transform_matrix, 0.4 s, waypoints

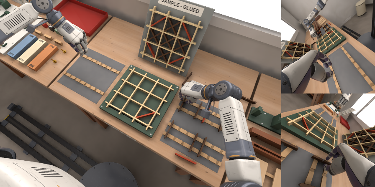R 621 -170 23, 0 8 -100, 11 99 8, 6, tips 15 32 124, 16 62 126, 6 43 74, -9 40 65, -21 39 60. L 550 349 138, 0 0 -100, -2 100 0, 17, tips 15 -31 124, 24 -62 125, 6 -62 125, -10 -40 66, -21 -39 59. Camera 262 -196 740, 36 27 -89, 52 -85 -5
right matrix: -0.994 0.110 0.002 0.621 0.110 0.991 0.076 -0.170 0.006 0.076 -0.997 0.023; gripper: 0.006; thumb: 0.015 0.032 0.124; index: 0.016 0.062 0.126; middle: 0.006 0.043 0.074; ring: -0.009 0.040 0.065; little: -0.021 0.039 0.060
left matrix: -1.000 -0.017 -0.001 0.550 -0.017 1.000 -0.004 0.349 0.001 -0.004 -1.000 0.138; gripper: 0.017; thumb: 0.015 -0.031 0.124; index: 0.024 -0.062 0.125; middle: 0.006 -0.062 0.125; ring: -0.010 -0.040 0.066; little: -0.021 -0.039 0.059

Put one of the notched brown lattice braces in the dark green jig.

right matrix: -0.993 0.115 0.001 0.621 0.114 0.990 0.079 -0.170 0.008 0.078 -0.997 0.023; gripper: 0.000; thumb: 0.016 0.037 0.124; index: 0.017 0.056 0.126; middle: 0.006 0.043 0.073
left thumb: 0.015 -0.030 0.124; index: 0.024 -0.063 0.125
